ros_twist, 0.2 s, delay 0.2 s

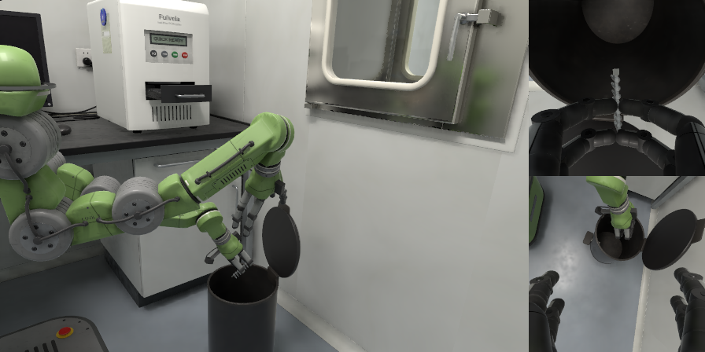R 563 -291 708, 22 37 -90, 94 17 30, 126, tips 18 -74 147, 18 74 147, -18 74 147, -18 -74 147. L 672 -82 405, 54 -5 -84, 10 100 0, 0, tips 19 9 131, 18 -7 131, -18 -8 131, -18 7 130. Camera 23 -946 1071, 61 73 -30, 77 -63 4

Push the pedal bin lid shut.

right_twist: {linear: {x: 0.000, y: 0.000, z: 0.000}, angular: {x: 0.00, y: 0.00, z: 0.00}}
right_gripper: {position: 0.126}
right_thumb: {thumb_x: 0.000, thumb_y: 0.000, thumb_z: 0.000}
right_index: {index_x: 0.000, index_y: 0.000, index_z: 0.000}
right_middle: {middle_x: 0.000, middle_y: 0.000, middle_z: 0.000}
right_ring: {ring_x: 0.000, ring_y: 0.000, ring_z: 0.000}
left_twist: {linear: {x: 0.000, y: 0.000, z: 0.000}, angular: {x: 0.00, y: 0.00, z: 0.00}}
left_gripper: {position: 0.024}
left_thumb: {thumb_x: 0.000, thumb_y: 0.050, thumb_z: 0.005}
left_index: {index_x: 0.000, index_y: -0.051, index_z: 0.000}
left_middle: {middle_x: 0.000, middle_y: -0.052, middle_z: 0.000}
left_ring: {ring_x: 0.000, ring_y: 0.054, ring_z: 0.000}
